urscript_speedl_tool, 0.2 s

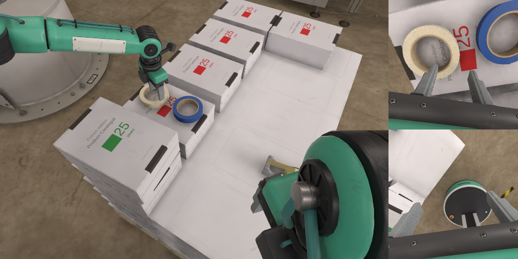R 103 337 43, 0 100 0, 29 0 -96, 110. L -145 646 604, -1 100 -1, 60 0 -80, 52. Camera 1434, -1 83 56, 100 1 0

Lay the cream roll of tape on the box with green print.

speedl(in_tool([0.000, 0.000, 0.000, 0.00, 0.00, 0.00]), a=5) # right
rq_move(0) # right
speedl(in_tool([0.004, -0.009, 0.017, 0.00, 0.00, 0.00]), a=5) # left
rq_move(135) # left
